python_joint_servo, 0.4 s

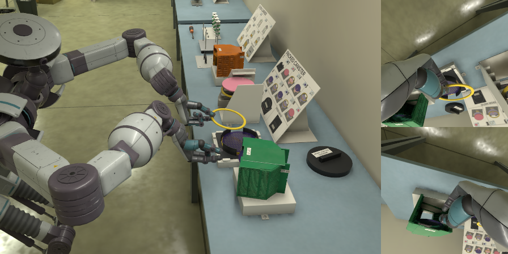R joints 137 53 -102 124 44 -77 -79, 796 -226 152, 96 -27 -6, -1 20 -98, 2, tips 21 42 153, 24 75 155, 9 54 93. L joints 130 37 -92 115 58 -75 -91, 807 43 136, 97 -1 -25, 25 18 95, 0, tips 21 -47 153, 25 -65 155, 9 -55 79. Torso joints 311. Base. Camera 625 -1221 933, 7 83 -55, 100 -8 0
right.servo_j([2.383, 0.918, -1.772, 2.158, 0.774, -1.337, -1.383])
right.gripper.move(0.002)
right.move_thumb(0.021, 0.042, 0.153)
right.move_index(0.024, 0.075, 0.155)
right.move_middle(0.009, 0.054, 0.093)
left.servo_j([2.277, 0.646, -1.601, 2.009, 1.006, -1.313, -1.594])
left.gripper.move(0.000)
left.move_thumb(0.021, -0.047, 0.153)
left.move_index(0.025, -0.065, 0.155)
left.move_middle(0.009, -0.055, 0.079)
torso.move(0.311)
base.move(0.000, 0.000, 0.000)

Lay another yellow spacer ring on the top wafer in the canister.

right.servo_j([2.384, 0.913, -1.773, 2.159, 0.769, -1.349, -1.377])
right.move_index(0.024, 0.074, 0.154)
left.servo_j([2.270, 0.543, -1.586, 1.872, 1.036, -1.304, -1.630])
left.move_thumb(0.023, -0.062, 0.148)
left.move_index(0.028, -0.049, 0.149)
left.move_middle(0.009, -0.056, 0.078)
